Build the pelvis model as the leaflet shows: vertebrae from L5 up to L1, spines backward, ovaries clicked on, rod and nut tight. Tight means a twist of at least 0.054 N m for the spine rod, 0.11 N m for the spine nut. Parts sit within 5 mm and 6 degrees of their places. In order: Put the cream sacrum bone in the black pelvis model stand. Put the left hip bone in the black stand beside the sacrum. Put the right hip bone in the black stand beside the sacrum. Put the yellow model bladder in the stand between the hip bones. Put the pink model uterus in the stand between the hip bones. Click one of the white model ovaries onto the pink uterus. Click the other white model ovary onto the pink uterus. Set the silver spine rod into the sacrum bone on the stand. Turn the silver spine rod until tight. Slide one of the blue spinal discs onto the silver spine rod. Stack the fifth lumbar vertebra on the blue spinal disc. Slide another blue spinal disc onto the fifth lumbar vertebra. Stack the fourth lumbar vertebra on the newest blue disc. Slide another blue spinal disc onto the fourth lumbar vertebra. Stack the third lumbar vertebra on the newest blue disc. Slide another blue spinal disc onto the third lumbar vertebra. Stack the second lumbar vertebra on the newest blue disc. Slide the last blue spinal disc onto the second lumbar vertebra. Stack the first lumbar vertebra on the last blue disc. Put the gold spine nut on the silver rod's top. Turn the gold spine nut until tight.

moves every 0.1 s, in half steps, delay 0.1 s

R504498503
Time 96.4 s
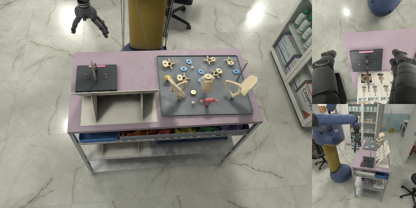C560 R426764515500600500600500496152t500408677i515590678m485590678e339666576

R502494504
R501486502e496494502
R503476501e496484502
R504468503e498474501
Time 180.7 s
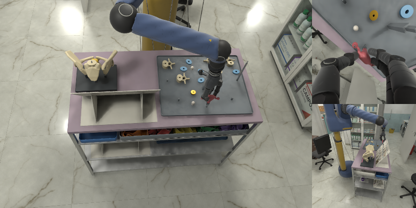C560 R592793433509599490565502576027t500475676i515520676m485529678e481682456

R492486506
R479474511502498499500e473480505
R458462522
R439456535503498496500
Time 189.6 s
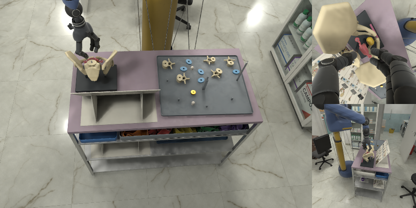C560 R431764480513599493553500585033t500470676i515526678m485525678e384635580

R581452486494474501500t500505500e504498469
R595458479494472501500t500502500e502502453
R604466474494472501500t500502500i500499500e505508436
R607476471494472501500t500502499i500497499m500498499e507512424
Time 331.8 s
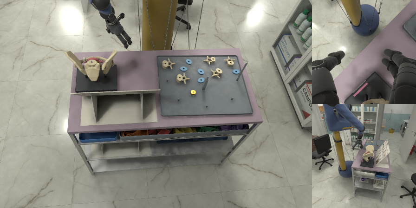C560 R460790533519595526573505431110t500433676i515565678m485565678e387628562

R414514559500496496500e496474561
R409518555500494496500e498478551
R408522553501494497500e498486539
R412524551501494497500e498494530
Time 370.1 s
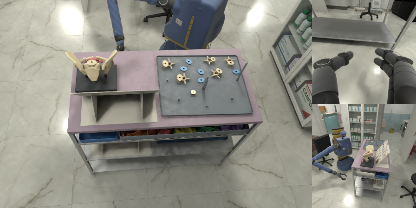C560 R461986607510541409401499489060t500458676i515541678m485541678e431877763

R500496500 B470538492
B474533493
B478528494
B483521495
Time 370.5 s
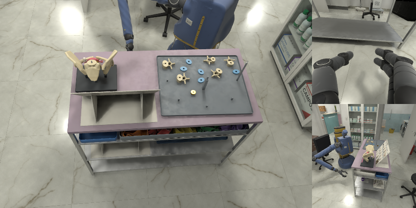C560 R478986611508541409400499491060t500458676i515541678m485541678e451877768

B488515497
B494508498
hold
hold
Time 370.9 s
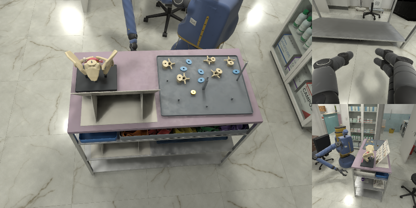C560 R483986612507541409400499492060t500458676i515541678m485541678e457877770

hold
hold
R501506493t500501500
R500520482498500501500t500504500i500497500m500497500
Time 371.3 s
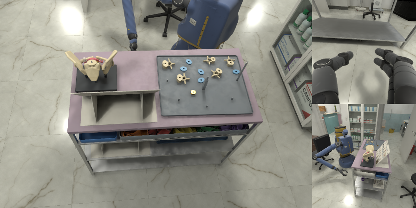C560 R482987612507541409400499492060t500458676i515541678m485541678e457878769

R504540464496500500500t500503500
R509554448496500500500t500504500i500497500m500497500
R512564437496500500500t500509498i500493499m500493499
R513568430496500500500t500502500i500498500m500498500
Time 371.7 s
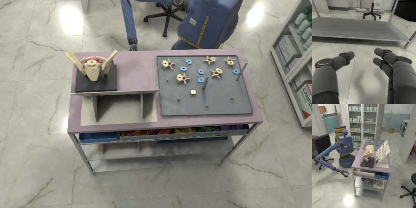C560 R484998601508538408400499491051t500464676i515537678m485537678e456891760

R512566424493500499500t500498500e504588426
R511564417493502499500t500496501e506586422
R509560414496502500500e510582420
R509558409496502500500i500501500e516582419
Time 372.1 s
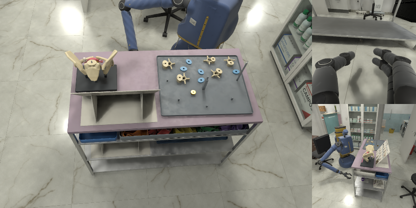C560 R486999584508533406400500491051t500462676i515536678m485536678e457910743

R509550409494500501500e519576420
R512546412494500501500e521570421
R510538416
R505532425498502501500
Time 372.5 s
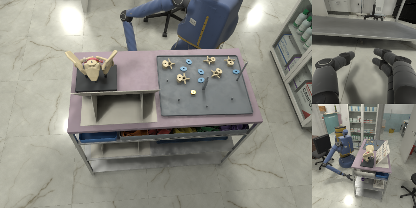C560 R489999567509529405400500490051t500462676i515536678m485536678e460922730

R501520443498502501500
R501510463498502501500
R501502481
hold
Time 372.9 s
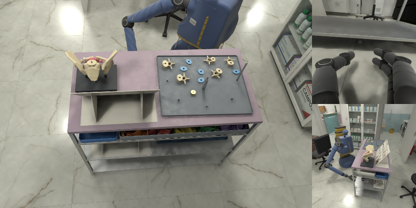C560 R489999555508527404400499491051t500462676i515536678m485536678e465931719

R501496502500500500500
hold
hold
R504502491497500499500t500503500i500497500m500498500
R510510481493500499500i500498500
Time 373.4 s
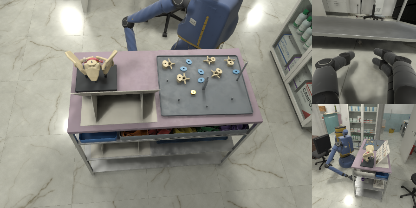C560 R489999555508527404400500491051t500463676i515536678m485536678e465931718

R516516471489500501500i500497500e525538466
R518518466487502500500t500504500i500497500m500497500e530544459
R520516460488502499500t500500501i500500501m500500501
R516512462491500500500t500499500i500500501m500500501
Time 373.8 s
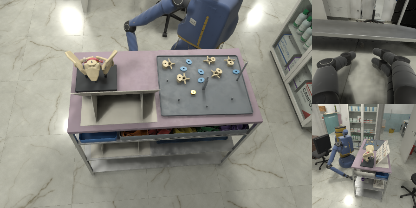C560 R493999549508519402400500491044t500466676i515533678m485533678e469937713

R509506466494500501500i500501500m500501500
R506504468
R501500468
R501498468
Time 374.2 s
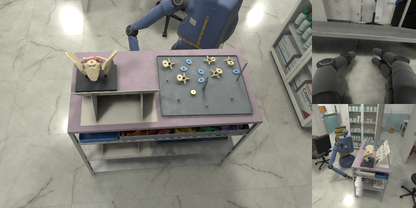C560 R495999541508516402400499491047t500465676i515534678m485534678e474943706

R502498470500500500500
R504498469
R505496466
R503498467e508506468
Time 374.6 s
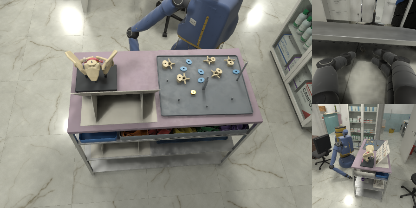C560 R495999533509515402400499491047t500465676i515534678m485534678e476946700

R501496468e506506469
R502494470e507506474
R502496474e507506476
R501498477e508506477
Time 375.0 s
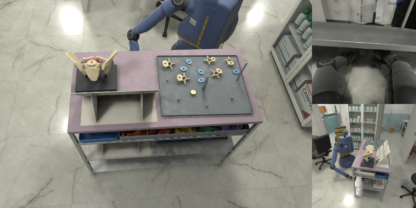C560 R496999527509515402400499491047t500465676i515534678m485534678e477946695

R501498486e506506486
Re503504494
R500496500
hold
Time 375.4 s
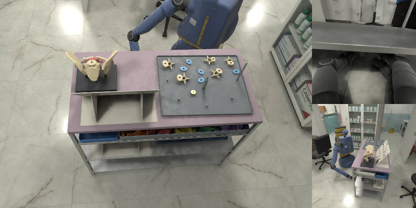C560 R496999525508515402400499491047t500465676i515534678m485534678e478946692

hold
R501498493
R501498486
R503498480
R502500478
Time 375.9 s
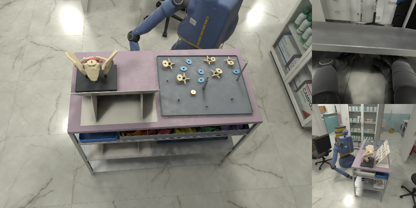C560 R496999523508515402400499491047t500465676i515534678m485534678e479947690

R502498478
R501498481
R499498485500502500500
R501498486
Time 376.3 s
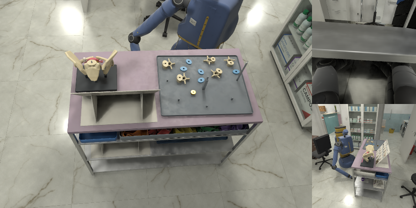C560 R497999518508515402400499491047t500465676i515534678m485534678e481948687

R503498485
R501498486
R501498486
R501498488
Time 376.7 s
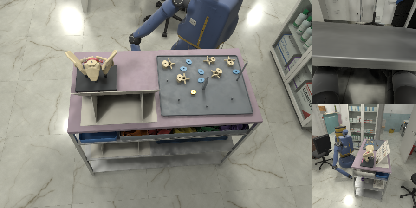C560 R497999515508515401400500492047t500465676i515534678m485534678e482949684

R501498493
R501498497
R502498499
Rt500505500i500495500m500495500
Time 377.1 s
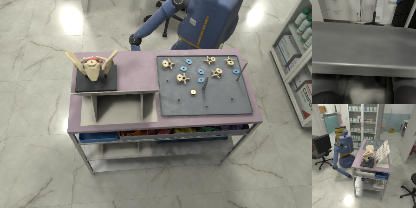C560 R497999514508515401400500492047t500465676i515534678m485534678e482949683

hold
Rt500505500i500495500m500495500
Rt500505500i500495500m500495500
Rt500505500i500495500m500495500
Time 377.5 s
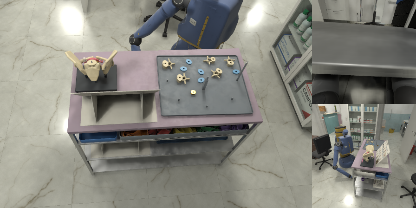C560 R497999514508515401400500492037t500470676i515529678m485529678e482949683

Rt500505500i500495500m500495500
Rt500505500i500495500m500495500
Rt500505500i500495500m500495500
Rt500505500i500495500m500495500
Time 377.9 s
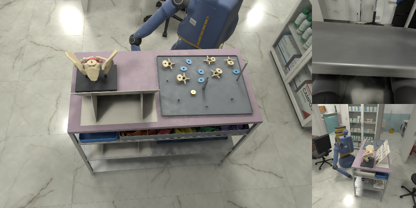C560 R497999514508515401400500492025t500476676i515523678m485523678e482949683

Rt500505500i500495500m500495500
Rt500505500i500495500m500495500
Rt500505500i500495500m500495500
Rt500505500i500495500m500495500
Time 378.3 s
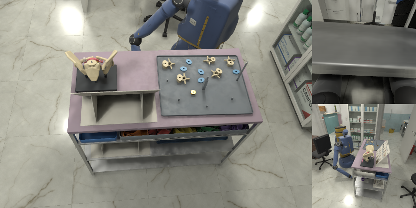C560 R497999514508515401400500492011t500483676i515516678m485517678e482949683

Rt500505500i500495500m500495500
Rt500499500i500495500m500500499
Ri500495500m500500499
Ri500495500
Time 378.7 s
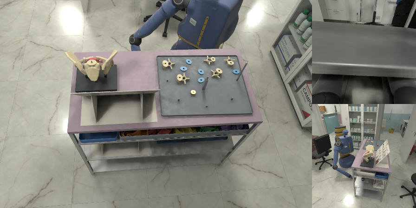C560 R497999514508515401400500492008t500484677i515511678m485516678e482949683

Rt500504499i500499499m500497499
Rt500505499i500500499m500496499
hold
hold
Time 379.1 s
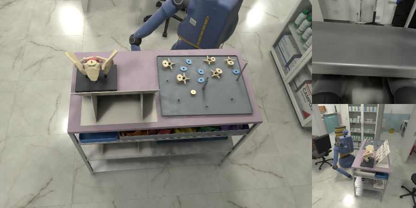C560 R497999514508515401400500492005t500485677i515509677m485516678e482949683

R500496504e496498497
R498496510
R498496513
R499496514
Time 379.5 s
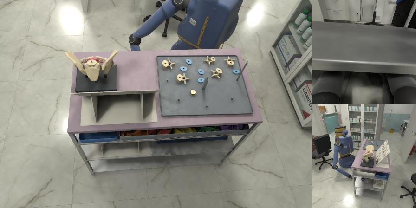C560 R497999515508515402400500492005t500485677i515509677m485516678e481949684

R499496514
R497496515
R499494516
R500494521
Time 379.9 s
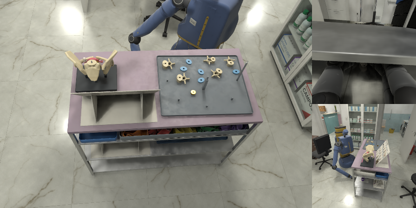C560 R497999519508515402400500492005t500485677i515509677m485516678e480948687

R500494525
R499494532
R497496533m500496499
R497498533e492494523
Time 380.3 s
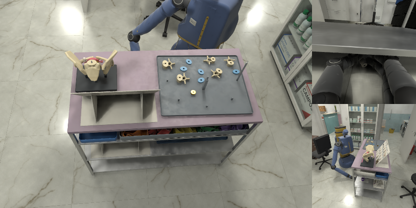C560 R496999525508516402400500492005t500485677i515509677m485516678e478947693

R497498533m500495499e492494520
R498498530t500503499i500499500e495496521
R498498530
R497496533t500503499m500497499
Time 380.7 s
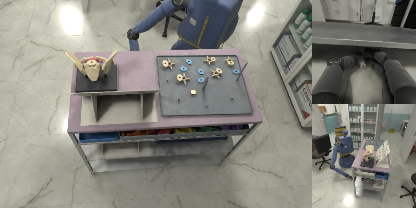C560 R496999532508516402400500492000t500488676i515509677m485512677e476946698

R497494533t500503499i500498499m500498499
R499496532t500501500i500499500m500499500
R497496533
R495498534
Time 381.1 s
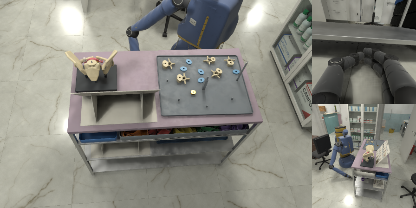C560 R495999538508516402400500492000t500489675i515508677m485511677e475944703

R496496531t500503501i500499501m500497501
R496496531e494492519
R498496530m500496501e493494517
R500498530t500502499i500497499m500498499e496496518
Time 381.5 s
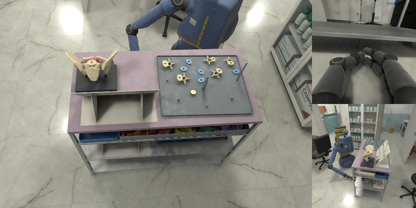C560 R494999546508516402400500492000t500492677i515507678m485508678e473942710

R502500529t500504498i500496498m500497498
R500498525t500503499i500497499m500498499
R500498513t500504499i500497499m500497499
R500498504i500497499
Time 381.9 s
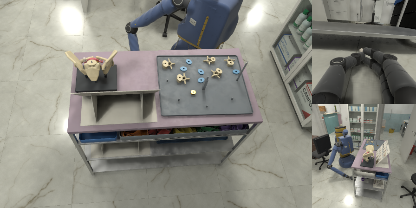C560 R494999551508515402400499492000t500493676i515506678m485507678e472941713

Rt500502499m500498499
Ri500498499
hold
hold
Rt500503499i500497499
hold
hold
Rt500502499i500498499
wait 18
R499496498502500504500t500500499i500501500m500501500
R500494496506498506500t500489501i500511501m500511501
R502492490511496512500t500485500i500517500m500518500
